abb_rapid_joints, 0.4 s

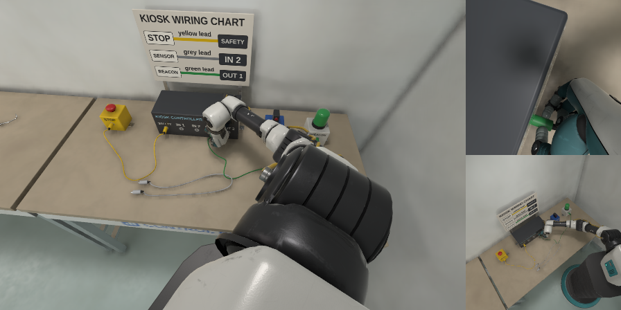R joints 9 47 65 -143 65 -27, 456 -536 36, 76 -5 -65, -62 -32 -71, 4, tips 17 33 106, 18 59 107, 7 46 62, -10 43 56, -22 42 51. Torso joints 433. Base. Head -57 53. Camera 32 -67 727, 33 -50 -80, -84 -55 0
MoveAbsJ [9.3,46.7,65.5,-143.4,65.2,-26.8], vmax, fine, tool0;
g_MoveTo 4.2;
Set_thumb [17.2,33.1,106.1];
Set_index [18.4,58.9,107.4];
Set_middle [6.7,45.6,62.3];
Set_ring [-9.7,42.8,56.1];
Set_little [-21.9,41.5,50.8];
Set_torso [432.9];
Set_base [0.0,0.0,0.0];
Set_head [-56.6,53.0];

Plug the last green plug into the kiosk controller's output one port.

MoveAbsJ [9.4,46.5,65.3,-143.6,65.0,-26.9], vmax, fine, tool0;
g_MoveTo 20.7;
Set_thumb [17.2,21.4,107.0];
Set_index [17.3,69.7,107.3];
Set_middle [6.7,45.0,69.2];
Set_ring [-9.7,41.1,61.7];
Set_little [-21.5,39.9,55.5];
